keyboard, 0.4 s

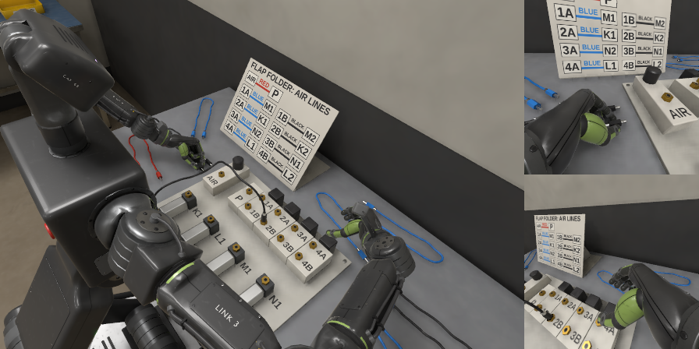R 229 668 498, -52 73 44, 64 -1 76, 60, tips 15 10 125, 21 84 125, 4 85 125, -12 85 122, -28 87 110. L -176 823 846, 46 75 -48, -72 0 -69, 1, tips 16 -35 124, 16 -57 125, 7 -44 70, -10 -40 62, -21 -40 56. Base. Camera 826, 4 71 70, 100 -6 0

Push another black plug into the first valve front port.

L> d1 r14 x1 thumb -1 4 2 index -1 -4 2 middle 0 0 -3 ring 0 0 -4 little 0 0 -2
